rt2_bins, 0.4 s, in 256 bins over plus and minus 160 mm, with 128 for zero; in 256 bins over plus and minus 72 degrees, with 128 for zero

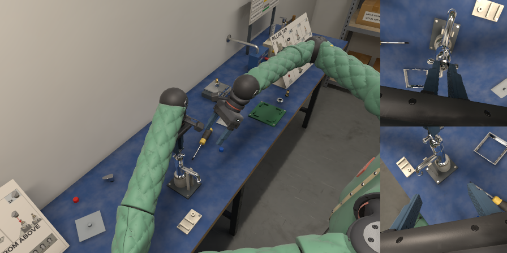R 633 7 218, 27 50 -82, 88 -48 -1, 80. L 702 133 211, -1 1 -100, -1 100 1, 15. Base. Camera 232 652 965, 45 -57 -68, -80 -60 -3

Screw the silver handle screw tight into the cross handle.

0 128 128 128 128 128 128 69 129 127 128 128 128 198 221 128 128 128
